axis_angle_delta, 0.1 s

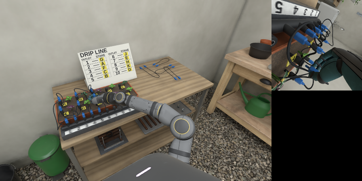R 654 116 990, 95 8 -30, -10 99 -4, 8, tips 13 29 104, 17 50 105, 3 49 105. Base. Camera -21 153 1544, 71 -32 -63, -40 -91 0

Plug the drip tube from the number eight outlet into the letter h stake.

position: 0.0 0.0 -0.3; gripper: 0.0; thumb: 0.1 1.5 -0.5; index: -0.1 -0.9 -0.3; middle: 0.1 -0.6 -0.3
